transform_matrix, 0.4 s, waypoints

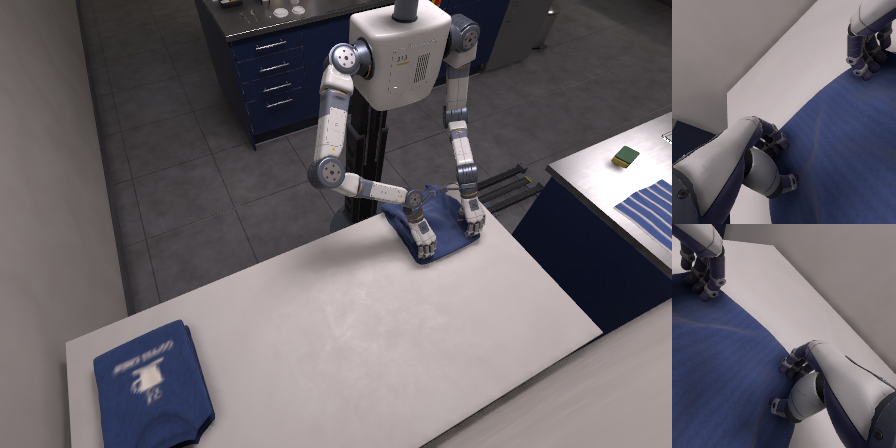R 495 -85 25, 0 0 -100, 98 17 0, 38, tips 15 20 124, 21 73 125, 4 73 125, -12 73 122, -28 76 110. L 491 108 26, 0 0 -100, -100 10 0, 37, tips 15 -20 124, 21 -73 125, 4 -73 125, -13 -73 122, -28 -76 109. Base. Camera 1020 -689 1183, -53 25 -81, 43 90 0
right matrix: -0.174 0.985 -0.002 0.495 0.985 0.174 -0.004 -0.085 -0.004 -0.003 -1.000 0.025; gripper: 0.038; thumb: 0.015 0.020 0.124; index: 0.021 0.073 0.125; middle: 0.004 0.073 0.125; ring: -0.012 0.073 0.122; little: -0.028 0.076 0.110
left matrix: -0.097 -0.995 0.001 0.491 -0.995 0.097 0.002 0.108 -0.002 -0.001 -1.000 0.026; gripper: 0.037; thumb: 0.015 -0.020 0.124; index: 0.021 -0.073 0.125; middle: 0.004 -0.073 0.125; ring: -0.013 -0.073 0.122; little: -0.028 -0.076 0.109
base: 0.000 0.000 0.000

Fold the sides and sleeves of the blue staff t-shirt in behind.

right matrix: -0.174 0.985 -0.003 0.486 0.985 0.174 -0.004 -0.085 -0.004 -0.004 -1.000 0.023; gripper: 0.037; index: 0.020 0.073 0.125; ring: -0.012 0.073 0.121
left matrix: -0.097 -0.995 0.000 0.481 -0.995 0.097 0.001 0.108 -0.001 0.000 -1.000 0.024; thumb: 0.015 -0.021 0.124; index: 0.021 -0.073 0.126; ring: -0.013 -0.074 0.122
